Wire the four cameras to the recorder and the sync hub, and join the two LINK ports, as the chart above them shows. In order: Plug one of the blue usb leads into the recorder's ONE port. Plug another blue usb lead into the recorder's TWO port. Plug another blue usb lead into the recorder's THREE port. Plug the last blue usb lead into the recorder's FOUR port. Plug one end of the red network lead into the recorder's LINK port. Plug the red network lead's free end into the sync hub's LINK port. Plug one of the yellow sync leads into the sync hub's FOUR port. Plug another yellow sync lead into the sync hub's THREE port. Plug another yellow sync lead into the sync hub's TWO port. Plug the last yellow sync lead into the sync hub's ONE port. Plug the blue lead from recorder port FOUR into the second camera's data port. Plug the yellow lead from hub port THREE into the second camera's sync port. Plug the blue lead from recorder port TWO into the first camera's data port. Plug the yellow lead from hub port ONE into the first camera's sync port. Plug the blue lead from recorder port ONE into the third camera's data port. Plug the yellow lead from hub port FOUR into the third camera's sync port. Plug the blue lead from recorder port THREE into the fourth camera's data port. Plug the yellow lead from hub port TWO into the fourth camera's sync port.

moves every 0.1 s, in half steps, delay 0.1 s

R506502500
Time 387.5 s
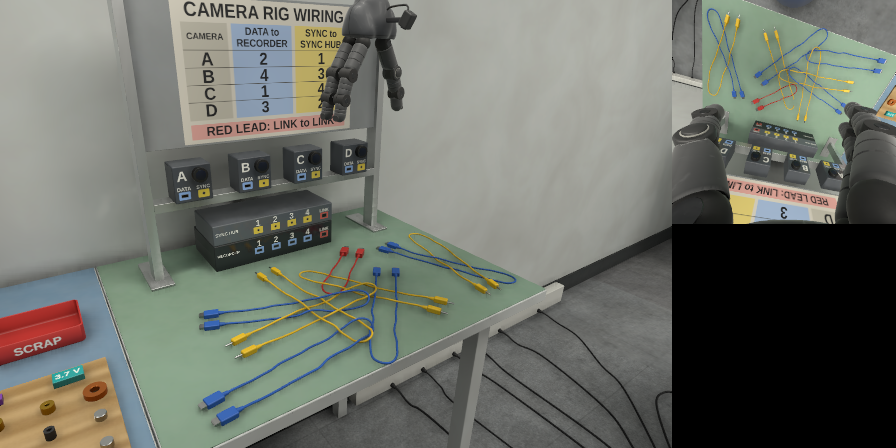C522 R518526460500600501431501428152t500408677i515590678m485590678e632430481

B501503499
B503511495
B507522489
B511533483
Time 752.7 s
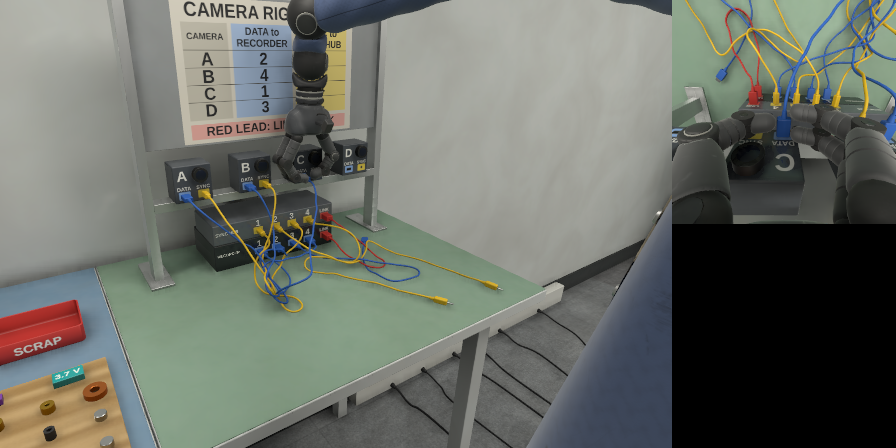C522 R487575503497600503416499446023t500475659i515520660m485523660e587458459

Rt500499500i500505500m500502500
hold
hold
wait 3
R511488481t500502499e507490499
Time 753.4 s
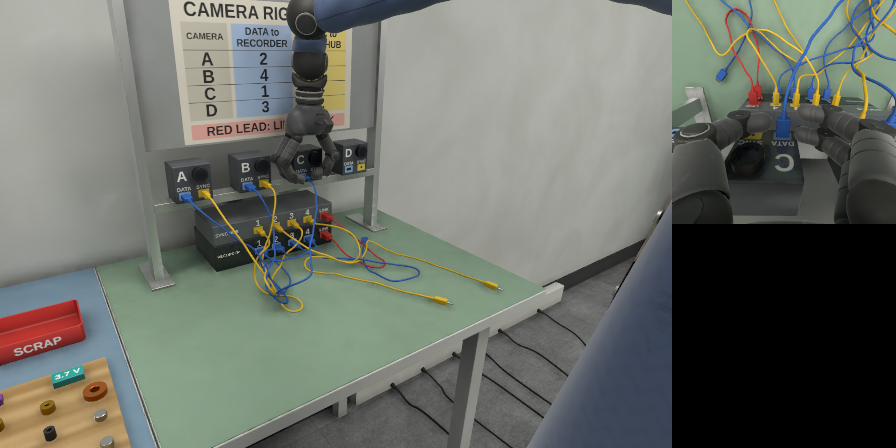C522 R487575503497600503416499446028t500474659i515524660m485524660e587458459

R523480464500498500500t500505498i500498499m500497499e528484502
R533474451500490500500t500502500i500499500m500499500e542482504
R543478445500478500500t500504499i500497499m500497499e548480505
R550482439500460500500t500506497i500495498m500495498
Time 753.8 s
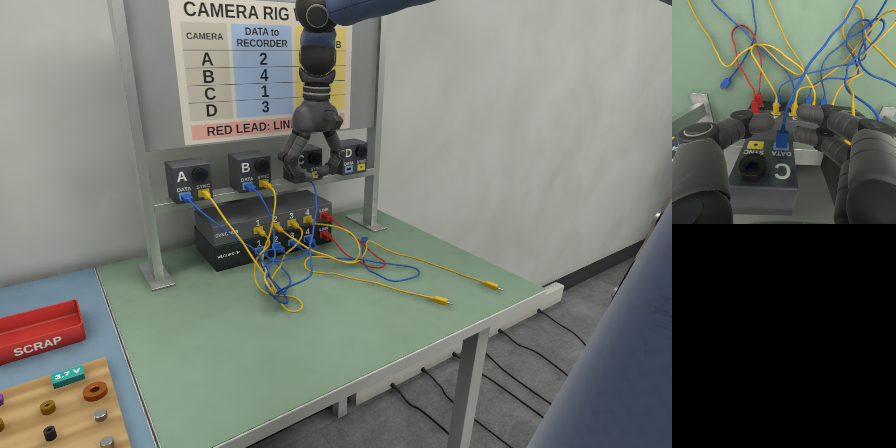C522 R493572496497600503419499441023t500478658i515523659m485523659e594454459

R554484439500444500500t500507497i500494498m500494498
R557486438499430497500t500497502i500501501m500501501
R558488441498420499500i500502502e553468494
R556492444498416499500m500503502
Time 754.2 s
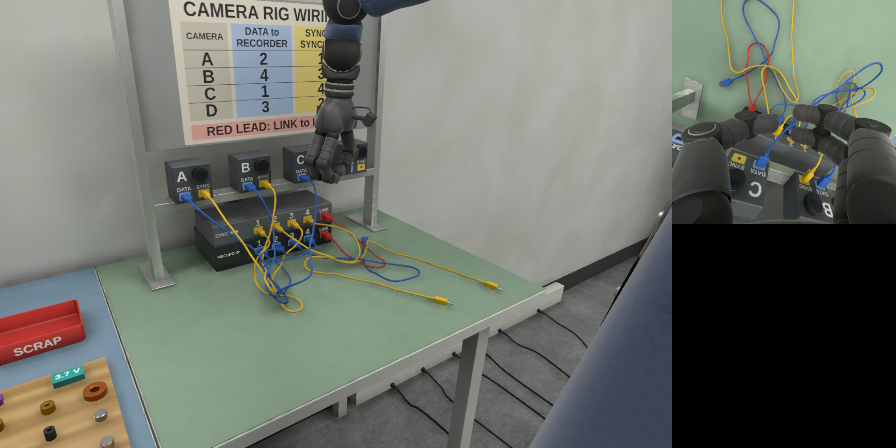C522 R506569482495600502460500408019t500479658i515521659m485521659e611445459

R556496449500416500500
R555498452500416500500t500499500
R554500454498416499500e555510505
R552502458498416499500
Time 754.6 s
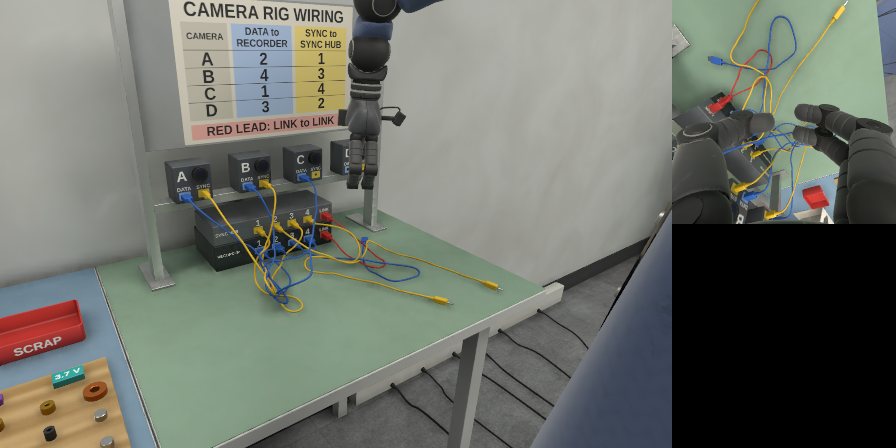C522 R518569471495600499522500402022t500477658i515521660m485522660e623442458

R551508460498416499500
R551508462500416500500e546520506
R551510462500416500500e543524507
R553514465498416499500e538506500
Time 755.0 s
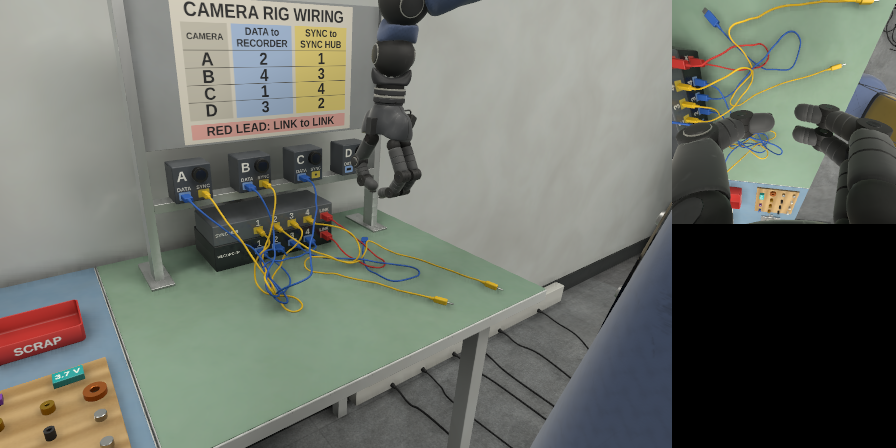C522 R528571464496600496570500429022t500477658i515521660m485522660e631443458

R552516464498416499500e536518503
R549520465498416499500e538534509
R550526468500416500500
R552532469500416500500
